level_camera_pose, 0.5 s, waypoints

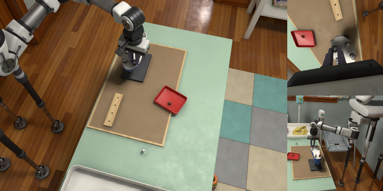R -34 871 689, 0 100 0, -93 0 37, 14. Camera 1051, 0 86 51, 100 0 0
R491718422500600500407500537014

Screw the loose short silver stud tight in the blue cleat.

R491718422500600500496500600000
